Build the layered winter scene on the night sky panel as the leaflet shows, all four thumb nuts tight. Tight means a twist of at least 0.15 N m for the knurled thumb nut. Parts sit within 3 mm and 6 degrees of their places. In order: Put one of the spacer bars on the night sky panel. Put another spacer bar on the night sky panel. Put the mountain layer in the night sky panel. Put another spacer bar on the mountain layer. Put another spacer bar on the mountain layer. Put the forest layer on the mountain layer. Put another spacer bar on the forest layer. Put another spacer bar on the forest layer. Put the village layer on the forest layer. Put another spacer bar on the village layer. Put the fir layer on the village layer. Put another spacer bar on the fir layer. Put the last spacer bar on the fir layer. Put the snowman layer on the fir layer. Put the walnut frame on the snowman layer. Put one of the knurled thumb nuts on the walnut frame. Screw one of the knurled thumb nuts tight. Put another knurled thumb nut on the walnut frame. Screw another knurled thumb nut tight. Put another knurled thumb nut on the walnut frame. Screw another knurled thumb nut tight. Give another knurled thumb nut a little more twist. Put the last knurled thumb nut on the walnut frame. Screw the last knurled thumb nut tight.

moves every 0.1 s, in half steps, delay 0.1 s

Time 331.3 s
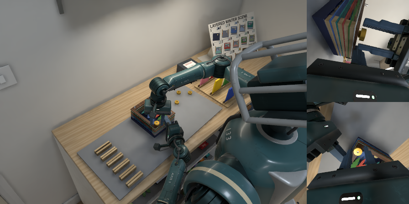C543 R509700427501600500400501498035e577642460 L520699436473505596498400505000e510708314

R500500500500438500500
R500502500500440500500
R500502502500440500500
R500500502500440500500
R500500502498440500500
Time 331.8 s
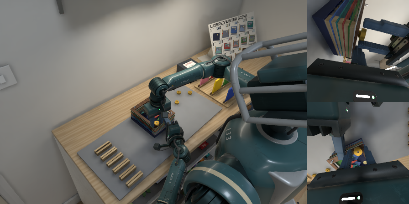C543 R509700426501600500418501443035e576642460 L520699436473505596498400505000e510708314

R500500500498440500500
R498500500500440500500
R498500500500440500500
R500502500500440500500
R500502500500440500500
